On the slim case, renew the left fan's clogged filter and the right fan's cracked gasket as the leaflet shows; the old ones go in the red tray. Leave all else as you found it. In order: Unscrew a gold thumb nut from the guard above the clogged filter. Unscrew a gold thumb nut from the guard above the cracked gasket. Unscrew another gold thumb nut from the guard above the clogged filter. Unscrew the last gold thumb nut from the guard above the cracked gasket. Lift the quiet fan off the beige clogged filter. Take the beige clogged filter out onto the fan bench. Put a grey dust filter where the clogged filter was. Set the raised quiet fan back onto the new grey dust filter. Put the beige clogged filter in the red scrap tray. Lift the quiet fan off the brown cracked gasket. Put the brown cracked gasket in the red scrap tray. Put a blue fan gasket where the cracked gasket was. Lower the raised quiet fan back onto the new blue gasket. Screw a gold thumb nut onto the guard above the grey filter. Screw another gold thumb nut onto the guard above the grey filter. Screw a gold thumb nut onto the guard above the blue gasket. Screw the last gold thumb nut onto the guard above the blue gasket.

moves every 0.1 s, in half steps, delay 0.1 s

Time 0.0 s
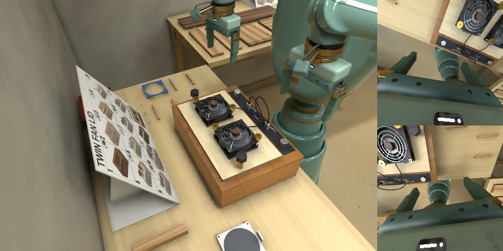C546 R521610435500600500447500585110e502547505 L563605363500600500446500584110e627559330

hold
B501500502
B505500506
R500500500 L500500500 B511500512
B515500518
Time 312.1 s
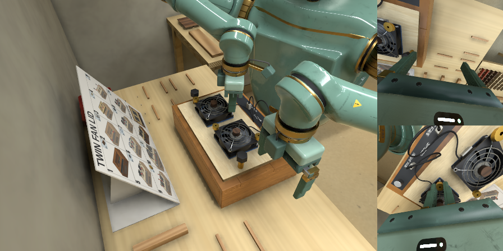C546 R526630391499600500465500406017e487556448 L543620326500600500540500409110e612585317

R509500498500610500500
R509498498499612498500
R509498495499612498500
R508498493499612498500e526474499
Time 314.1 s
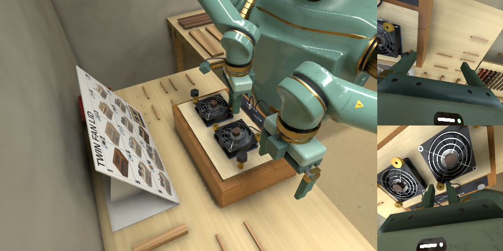C546 R527630390500600500483500599028e497544448 L543620326500600500540500409110e612585317

R500500503500428500500
R500498500502400499500
R500498500502392499500
R500500500500390500500
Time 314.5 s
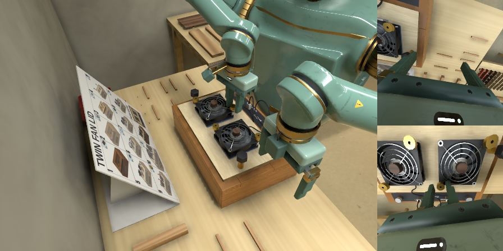C546 R527630390500600501426500567028e489552448 L543620326500600500540500409110e612585317

R501500502500390500500
R501498502500390500500
R501500502500388500500
R500500500500388500500
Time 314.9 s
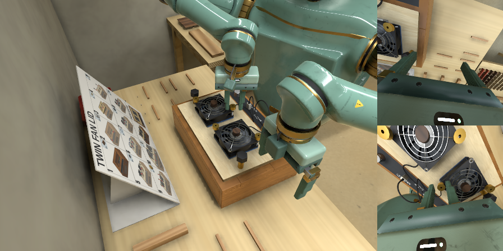C546 R527630390500600500401500488028e483564447 L543620326500600500540500409110e612585317

R500500500500392500500
R501500502500392500500
R501500502500390500500
R500500500500390500500
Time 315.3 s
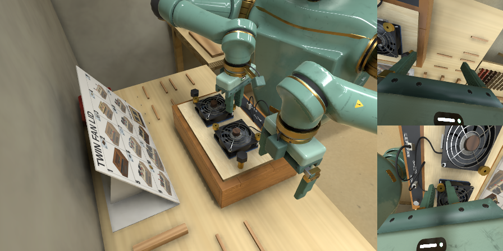C546 R527630390500600500442500418028e480574445 L543620326500600500540500409110e612585317

R500500500498390501500e492554488
R501500502498390501500
R501500502500390500500
R500500500500390500500e499550487
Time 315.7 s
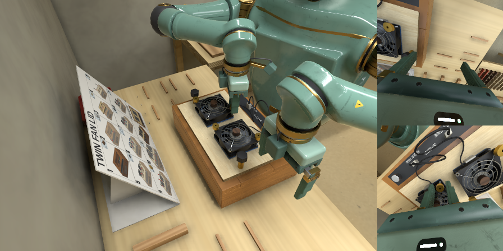C546 R527629390500600500524500403028e478585443 L543620326500600500540500409110e613585317

R500500500500392500500
R503500500500392500500
R503500500498390501500
R501502502498388501500e503520495
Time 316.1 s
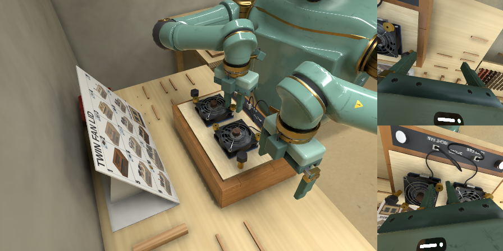C546 R527630390500600500588499452028e479595440 L543620326500600500540500409110e612585317

R501500502500388500500e500500500
R500498500500390500500e502496499
R500500500500390500500e500500500
R500500500500388500500e500502500
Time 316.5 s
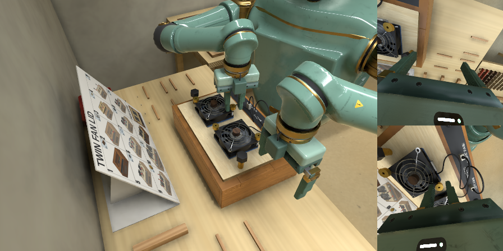C546 R527630390500600500594500535028e479595440 L543620326500600500540500409110e612585317

R500500500500390500500e500504500
R501498502500416500500
R501498502500462500500
hold
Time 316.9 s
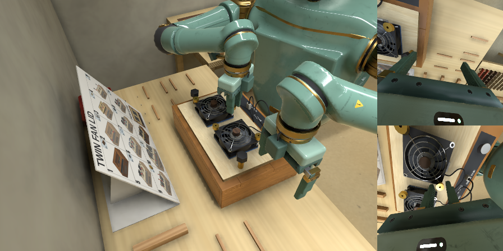C546 R527630390500600500558500582028e479597440 L543620326500600500540500409110e612585317

R500500500500500500500
hold
hold
R501498502498500501472
hold
